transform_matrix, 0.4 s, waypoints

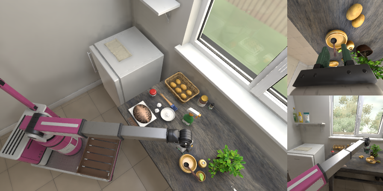R 991 8 115, 17 -16 -97, 67 75 0, 35. Camera 771 -252 1200, -9 49 -87, 98 18 0
matrix: -0.727 0.665 0.170 0.991 0.647 0.746 -0.156 0.008 -0.231 -0.003 -0.973 0.115; gripper: 0.035

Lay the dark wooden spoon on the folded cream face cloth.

matrix: -0.634 0.744 0.212 1.085 0.705 0.668 -0.238 -0.114 -0.319 -0.001 -0.948 0.055
